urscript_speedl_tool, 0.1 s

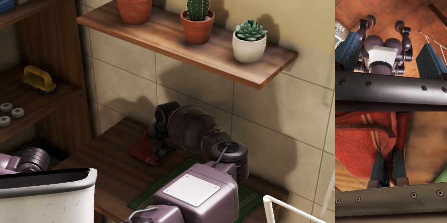R -50 1165 1427, -20 97 13, 83 24 -51, 8. L -359 1087 1073, 0 100 0, 99 0 12, 94. Camera 1988, -1 57 82, 100 2 0

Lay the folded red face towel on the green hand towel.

speedl(in_tool([-0.005, -0.008, -0.028, -0.04, 0.02, 0.05]), a=5) # right
rq_move(239) # right
speedl(in_tool([0.000, 0.000, 0.000, 0.00, 0.00, 0.00]), a=5) # left
rq_move(0) # left
